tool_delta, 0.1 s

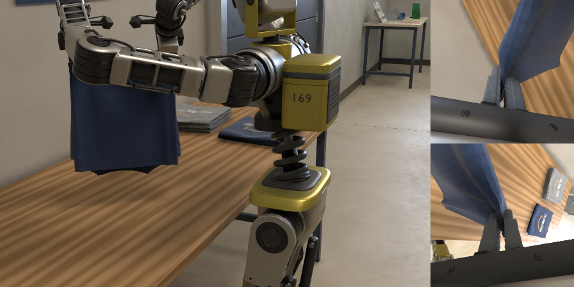R -150 222 1547, -18 76 62, -17 -64 75, 8. L -370 223 1499, -11 77 63, 18 64 -75, 7. Base. Camera 1457, 0 29 96, 100 1 0

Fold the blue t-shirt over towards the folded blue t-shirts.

R499500500500500500500 L500499499500500500497 B491500482
